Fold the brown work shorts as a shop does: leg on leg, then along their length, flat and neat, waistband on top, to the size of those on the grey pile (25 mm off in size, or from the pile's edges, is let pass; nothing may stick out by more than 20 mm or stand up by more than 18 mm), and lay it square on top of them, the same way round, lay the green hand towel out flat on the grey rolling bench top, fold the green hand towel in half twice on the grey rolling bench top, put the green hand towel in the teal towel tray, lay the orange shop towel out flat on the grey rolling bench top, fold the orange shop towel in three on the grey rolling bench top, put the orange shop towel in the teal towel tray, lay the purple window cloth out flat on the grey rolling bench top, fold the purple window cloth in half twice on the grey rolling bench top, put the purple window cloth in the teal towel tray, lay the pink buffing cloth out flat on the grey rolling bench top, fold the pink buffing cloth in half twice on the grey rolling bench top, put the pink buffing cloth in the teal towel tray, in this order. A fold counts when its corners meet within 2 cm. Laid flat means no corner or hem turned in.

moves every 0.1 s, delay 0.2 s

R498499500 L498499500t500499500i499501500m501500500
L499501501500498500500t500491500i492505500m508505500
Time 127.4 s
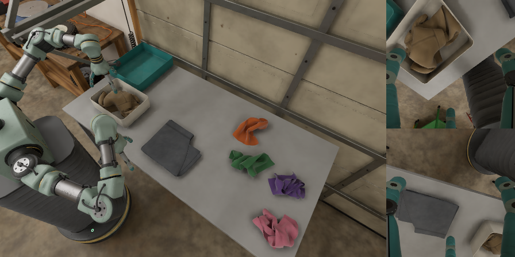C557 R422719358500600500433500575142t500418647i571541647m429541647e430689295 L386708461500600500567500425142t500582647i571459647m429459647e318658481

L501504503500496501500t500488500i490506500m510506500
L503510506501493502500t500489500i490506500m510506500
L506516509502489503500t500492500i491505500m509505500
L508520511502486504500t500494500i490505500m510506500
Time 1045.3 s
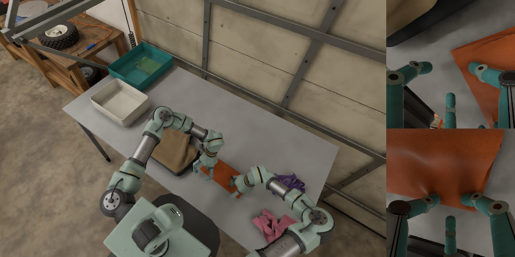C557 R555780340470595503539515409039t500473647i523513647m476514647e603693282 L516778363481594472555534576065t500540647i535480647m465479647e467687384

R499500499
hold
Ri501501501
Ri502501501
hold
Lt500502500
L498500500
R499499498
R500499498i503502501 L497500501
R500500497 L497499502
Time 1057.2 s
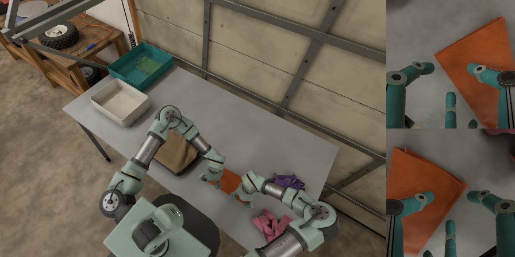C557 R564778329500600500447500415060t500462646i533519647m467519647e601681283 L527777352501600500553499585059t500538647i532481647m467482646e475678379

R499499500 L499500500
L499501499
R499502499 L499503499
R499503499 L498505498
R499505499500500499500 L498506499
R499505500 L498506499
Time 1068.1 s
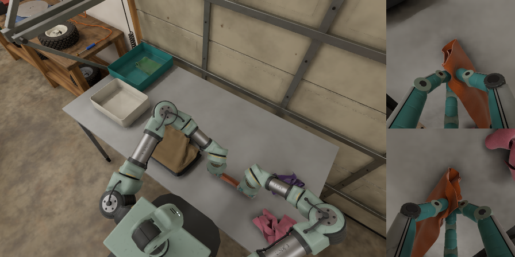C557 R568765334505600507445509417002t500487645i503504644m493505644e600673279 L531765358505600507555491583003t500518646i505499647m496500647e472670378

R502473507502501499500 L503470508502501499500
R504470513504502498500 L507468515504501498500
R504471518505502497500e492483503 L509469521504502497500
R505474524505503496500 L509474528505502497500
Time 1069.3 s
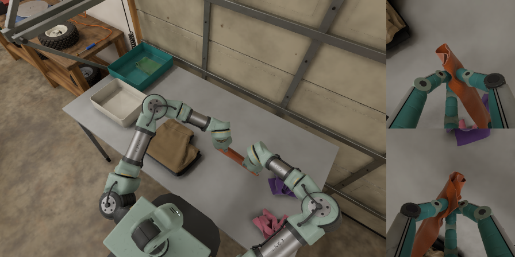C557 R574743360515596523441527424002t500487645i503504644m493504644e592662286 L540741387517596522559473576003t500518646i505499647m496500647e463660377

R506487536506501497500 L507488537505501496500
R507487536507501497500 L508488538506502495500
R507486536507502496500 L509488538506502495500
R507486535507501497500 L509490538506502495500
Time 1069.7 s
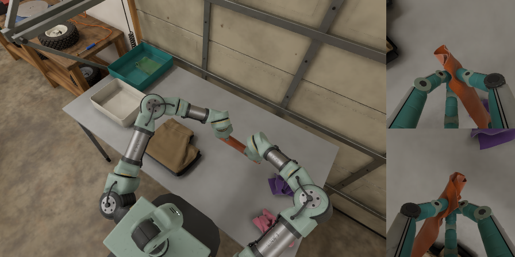C557 R577738374519593530441535428002t500487645i503504644m493504644e588663292 L543737401522594527558465573003t500518646i505499647m496500647e462661378

R506486535506501497500 L510491537505501495500
R507489535507501497500 L509492537505501495500
R507491536507502496500 L510491537506501495500
R508493536507502497500 L510492537506502496500
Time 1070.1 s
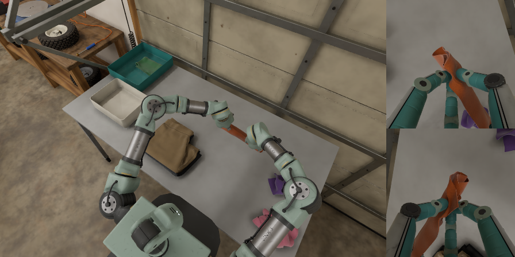C557 R579734388523590537441543431002t500487645i503504644m493504644e582665299 L546734415528590533557457570003t500518646i505499647m496500647e462664380

R508493536507501497500 L510493537506502496500
R509493537507501497500 L510492538506502496500
R508493537506501496500 L509491537506501495500
R507493534506501497500 L509492535505501495500
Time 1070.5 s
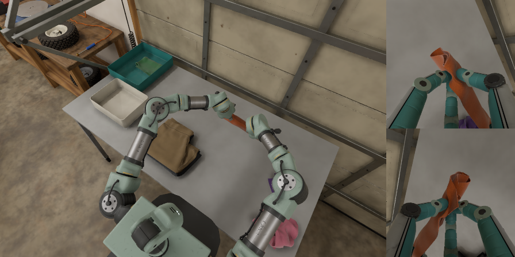C557 R583732402527586543442550436002t500487645i503504644m493504644e576670306 L550732430533586538557449565003t500518646i505499647m496500647e465670381

R505494530506501497500 L508494531505501496500
R505495523505501498500 L506496524504501497500
R504496517504501498500 L505496517503501498500
R503497508 L502497509
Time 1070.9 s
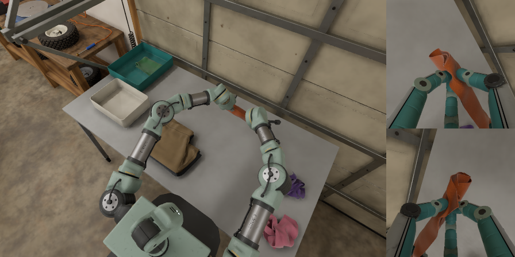C557 R585730414530582548442556441002t500487646i503504644m493504644e568677314 L554730442538582542555443561003t500518646i505499647m496500647e470675381

L501498502501500499500
hold
hold
hold
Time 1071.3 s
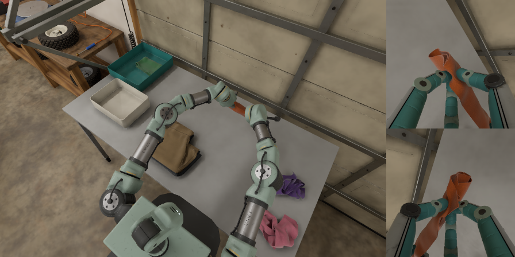C557 R586730417531581550443558442002t500487646i503504644m493504644e565679316 L554730445539581543555442560003t500518646i505499647m496500647e472677380

hold
hold
R499498496 L499498496
R499498495
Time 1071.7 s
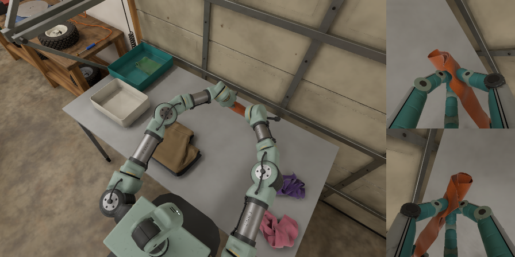C557 R586730417531581550443558442002t500487646i503504644m493504644e565679316 L554730446539581543554442560003t500518646i505499647m496500647e472677380

hold
hold
hold
hold
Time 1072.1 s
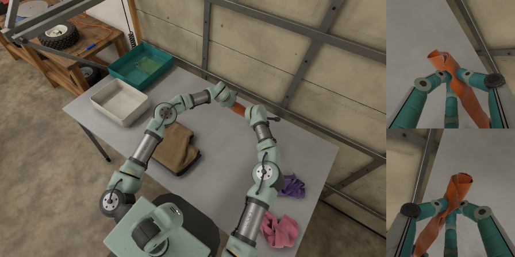C557 R586729417532581550443558442002t500487646i503504644m493504644e566678316 L554729445539581543554442560003t500518646i505499647m496500647e471677381

hold
R499499497
hold
L499498497
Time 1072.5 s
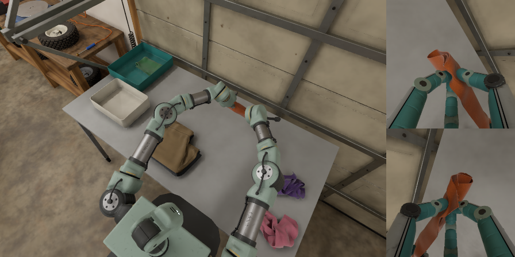C557 R586729417531581550443558442002t500487646i503504644m493504644e565678316 L554730445539581543554442560003t500518646i505499647m496500647e471677381

R500498497e495506504 Le507505497
Re494508504 L499497497e507507496
Re492512504 Le508511496
Re492515504 Le507514496
R499498497e491517504 Le508516495
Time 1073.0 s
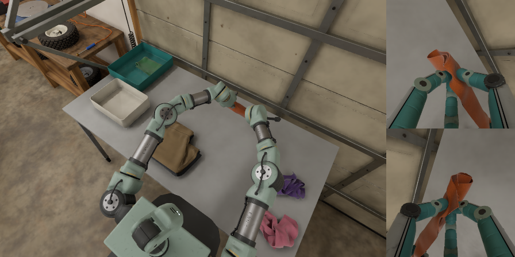C557 R586729417532581550443558442002t500487646i503504644m493504644e565679316 L554729445539581543554442560003t500518646i505499647m496500647e472678380

Re490518504 Le509518494
Re489520505 Le510519494
Re488521505 Le510519494
Re488520506 Le511518494
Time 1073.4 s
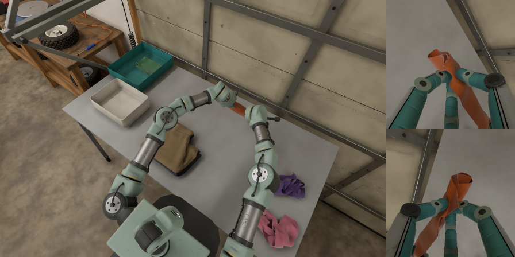C557 R586729417532581550443558442002t500487646i503504644m493504644e562683316 L554730445539581543554442561003t500518646i505499647m496500647e473682378

Re488518506 L500499497e511517494
R500499497e490516506 Le510515495
Re491514505 Le509512496
R499500496
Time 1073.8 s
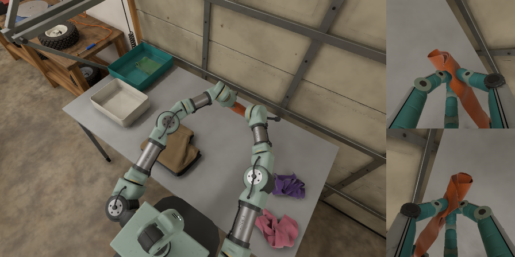C557 R586729417531581550443558442002t500487646i503504644m493504644e560688317 L554729445539581543554442560003t500518646i505499647m496500647e474687377

hold
hold
hold
hold
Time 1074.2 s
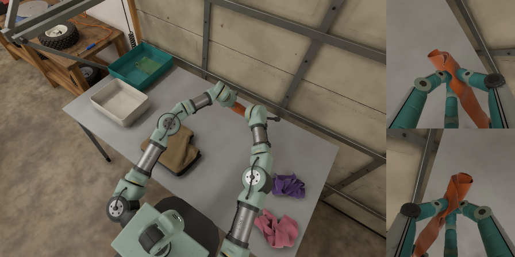C557 R586729417531581550443558442002t500487646i503504644m493504644e559689317 L554729445539581543554442560003t500518646i505499647m496500647e475687376

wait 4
B500504500
B501509501
B502516501
B502521502
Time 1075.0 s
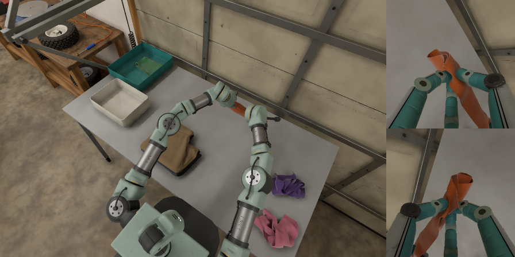C557 R586729417531581550443558442002t500487646i503504644m493504644e559689317 L554729445539581543554442560003t500518646i505499647m496500647e474687377

B503527502
B503533503
L497499498 B504539503
R498499498 B504544504
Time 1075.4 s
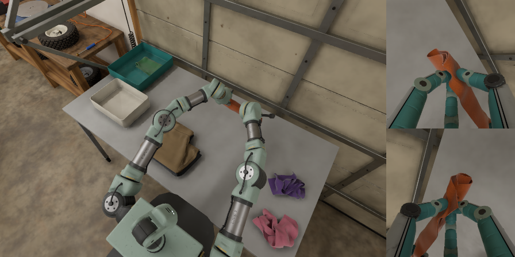C557 R578729424531581550443558442002t500487646i503504644m493504644e550689325 L546729452539581543554442561003t500518646i505499647m496500647e465688384

B504548504
B504553505
B505557505
B506561505
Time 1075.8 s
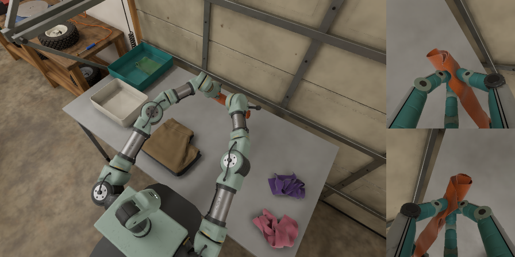C557 R562730437531581550444558441002t500487646i503504644m493504644e534689339 L530729465538581544554442561003t500518646i505499647m496500647e448687397

B506564506
B506567506
B506570506
B507572506
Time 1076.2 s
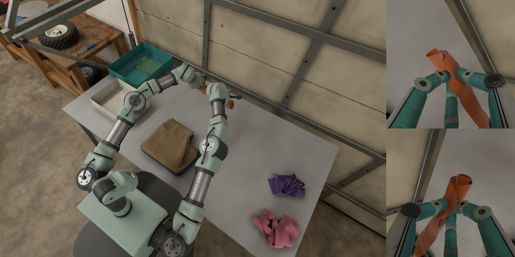C557 R539730455530581551445558440002t500487646i503504644m493504644e513689357 L507729482538581544552442562003t500518646i505499647m496500647e426687413

B507574506
B507575507
B507575507
B507575507
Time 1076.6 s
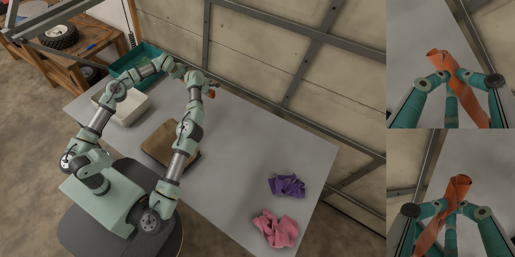C557 R513729475529581551446558439002t500487646i503504644m493504644e488689377 L480729502537581545551442563003t500518646i505499647m496500647e400687432

B506574506
B506574506
B507572506
B507570506
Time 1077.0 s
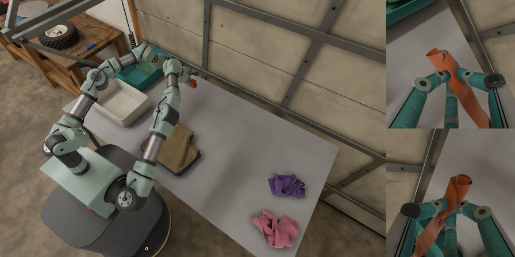C557 R485730496528581552447558438002t500487646i503504644m493504644e462689397 L452730522536581545550442564003t500518646i505499647m496500647e373687450

B506568506
B506565506
B506562505
B505558505
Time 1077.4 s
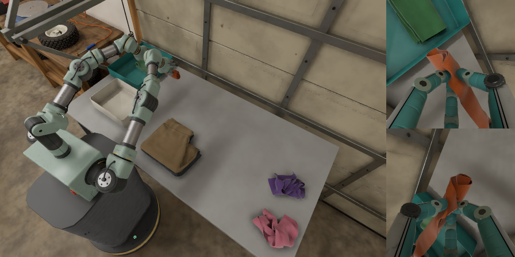C557 R459730515527581552448558437002t500487646i503504644m493504644e438689415 L425730540535581546549442565003t500518646i505499647m496500647e349687467

B505554504
B504549504
B504545504
B504540504
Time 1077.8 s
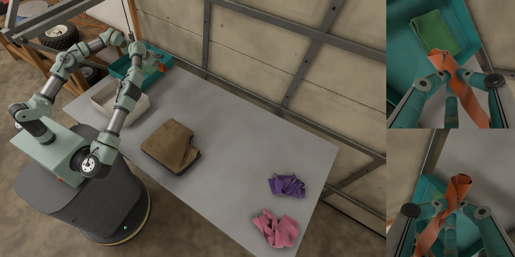C557 R437729529527581552449558437002t500487646i503504644m493504644e419689429 L403729554535581547548442566003t500518646i505499647m496500647e329687479

B504534503
B503529502
B502523502
B501517502
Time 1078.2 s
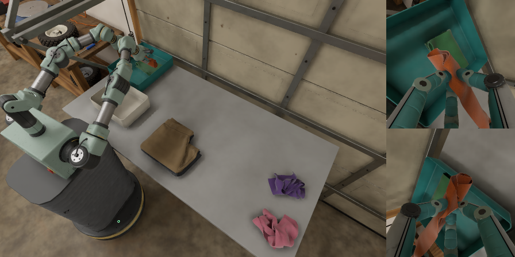C557 R423729540526581553449558436002t500487646i503504644m493504644e406689438 L388730564534581547547442566003t500518646i505499647m496500647e316687488

B501511501
hold
hold
hold
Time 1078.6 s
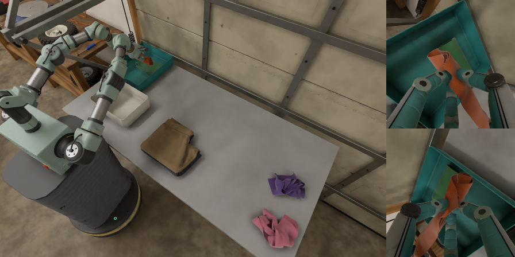C557 R417729543526581553450558436002t500487646i503504644m493504644e402689441 L382729568534581547547442566003t500518646i505499647m496500647e311687491

hold
hold
hold
hold
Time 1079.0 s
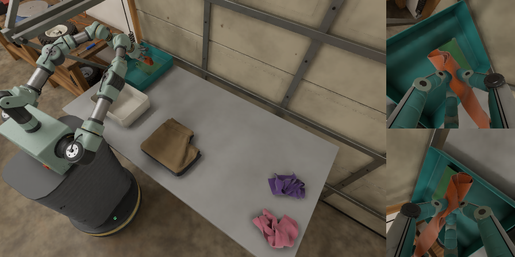C557 R418729543526581553449558436002t500487646i503504644m493504644e402689441 L383729568534581547547442566003t500518646i505499647m496500647e311687491

hold
hold
hold
B501507500
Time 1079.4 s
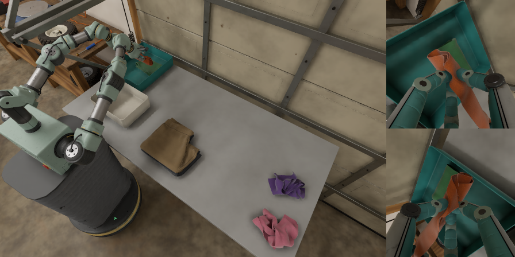C557 R417729543526581553450558436002t500487646i503504644m493504644e402689441 L383729568534581547547442566003t500518646i505499647m496500647e311687491

B501518500
B502525500
B502521500
hold
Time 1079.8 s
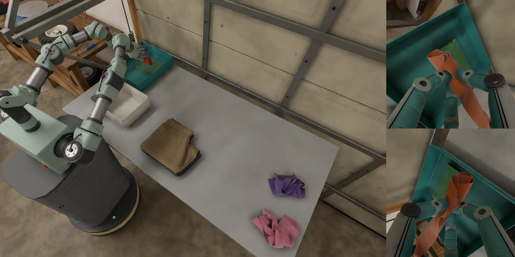C557 R415729545525581553449558436002t500487646i503504644m493504644e399689443 L381729569534581547548442566003t500518646i505499647m496500647e309687492

hold
hold
hold
hold
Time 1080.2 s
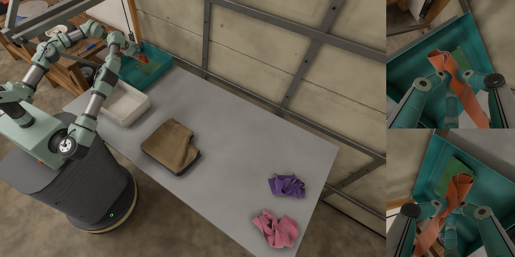C557 R411729548526581553449558436002t500487646i503504644m493504644e395689445 L376729572534581547547442566003t500518646i505499647m496500647e304687495

hold
hold
hold
hold
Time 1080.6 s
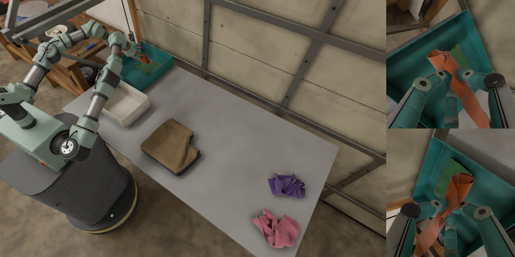C557 R410729548526581553450558436002t500487646i503504644m493504644e395689446 L375730573534581547547442566003t500518646i505499647m496500647e304687495

hold
hold
hold
hold
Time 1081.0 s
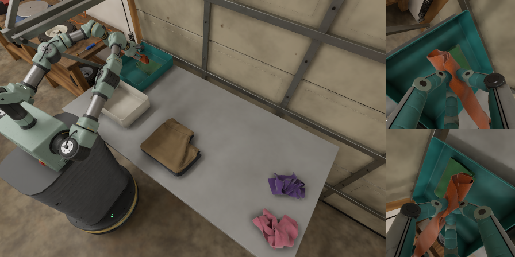C557 R410729548526581553449558436002t500487646i503504644m493504644e395689446 L376729572534581547547442566003t500518646i505499647m496500647e304687495

R499504497 L498504498
R498510497 L497510498
R498520498 L497520499
R498526499 L497526499
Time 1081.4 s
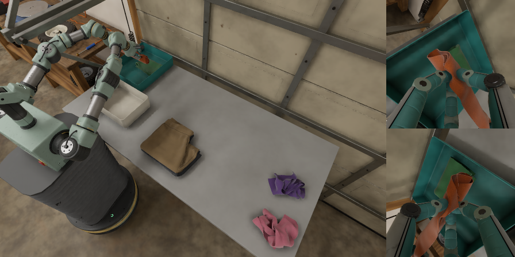C557 R410731548526581553450558436002t500487646i503504644m493504644e395690446 L375731572534581547547442566003t500518646i505499647m496500647e303688496

R497533499 L497533500
R498536499 L497535501501501500500
R499536498 L497536501
R500534497 L498535500
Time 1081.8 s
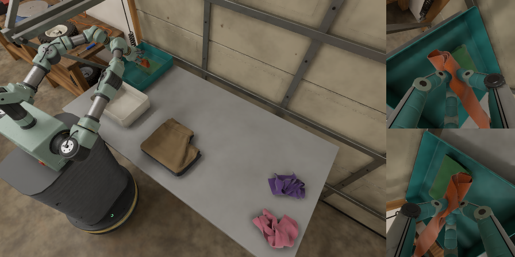C557 R409742549526581553450558436002t500487646i503504644m493504644e398694446 L375742573534581547548442566003t500518646i505499647m496500647e301693498

R500531496 L499532499
R500529496 L500529499
R500527497 L499527499
R500526497 L499526499
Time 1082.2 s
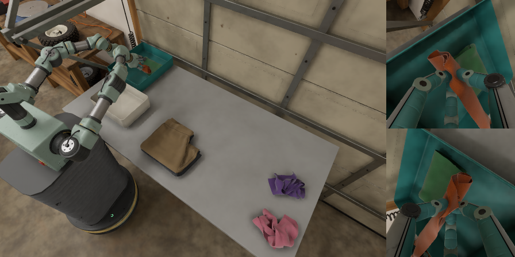C557 R409755549526581553450558436002t500487646i503504644m493504644e400700447 L374755574534581547548442565003t500518646i505499647m496500647e300699500

R499525498 L499525499
R499523498499500501500 L499522498500500500500
R497520497498500501500 L498518496498500501500
R496515494497500502500 L497513494497500502500
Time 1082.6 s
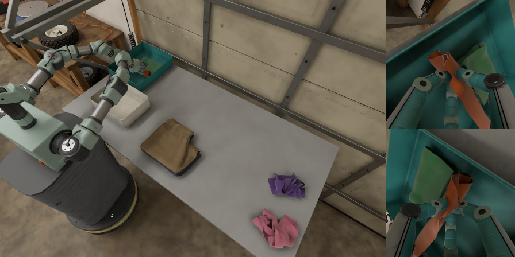C557 R409765549526581553449558436002t500487646i503504644m493504644e401706448 L374765575534581547548442566003t500518646i505499647m496500647e300705501

R494511492496500502500 L496511492496500503500
R495509490496500502500 L495510490496500503500
R494509491496500502500 L495509490496500503500
R495509491496500502500 L494508491497500503500
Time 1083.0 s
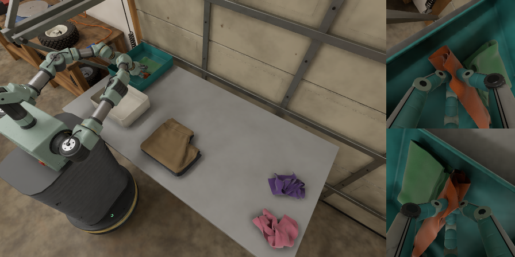C557 R408770547524584549448553433002t500487645i503504644m493504644e399709448 L373770573532584543550446568003t500518646i505499647m496500647e301707501

R495509491495500503500 L494508491496500503500
R495509490495500503500 L494508490496500503500
R495508490495500503500 L494507490496500503500
R494507490495500502500 L494506490496500504500
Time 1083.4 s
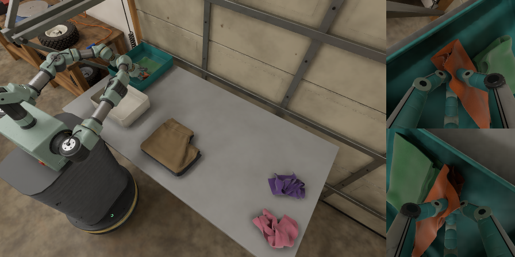C557 R406774545521588543446547430002t500487645i503504644m493504644e398711449 L371774570529587539551451571003t500518646i505499647m496500647e301708501

R495506490495500502500 L494506491496500504500
R494506490496500502500 L495506491496500503500
R495506491496500502500 L496506492496500503500
R495504492497500502500 L496505493496500503500
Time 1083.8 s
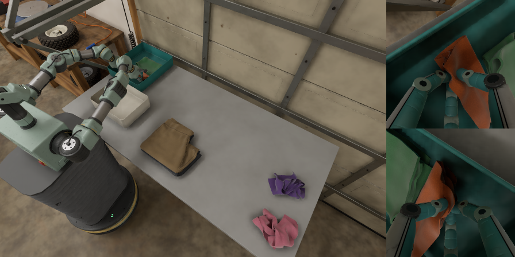C557 R404777542518591538445542427002t500487645i503504644m493504644e397712449 L369777567525590535553457573003t500518646i505499647m496500647e301709501

R496503493497500502500 L497503494
R497501493 L497501495498500502500
R498500495498500501500
R499499496499500500500
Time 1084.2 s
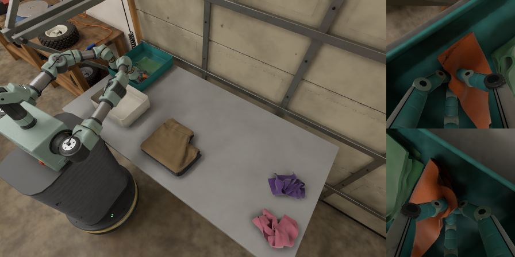C557 R402779541516592535444538426002t500487645i503504644m493504644e396713450 L368779566523592531555462575003t500518646i505499647m496500647e303710501

hold
hold
hold
hold
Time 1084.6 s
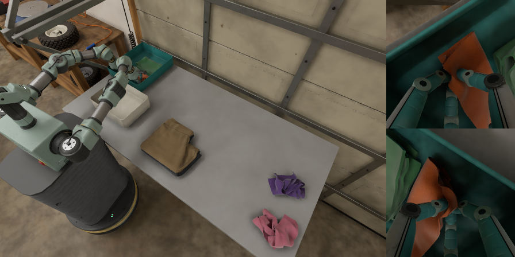C557 R402779540516593534444537426002t500487645i503504644m493504644e395714450 L368779566522593530555463575003t500518646i505499647m496500647e303710501

L499499497
R499499495 L498499497
R499499494499500501500 L497499496499500501500
R499499493498500501500 L497498495498500501500
R499499492497500502500 L497499494497500502500
R498499491497500501500 L496500494
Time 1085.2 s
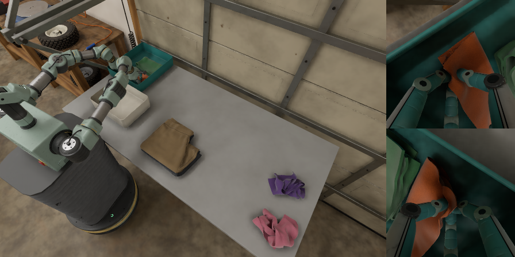C557 R402779540516593532444536425002t500487645i503504644m493504644e395713450 L367779565521593529555464575003t500518646i505499647m496500647e303710501

R498499491497500501500 L496500494498500502500
R498499492498500501500 L495499495498500502500
R499499493 L496499496
R499499493499500501500
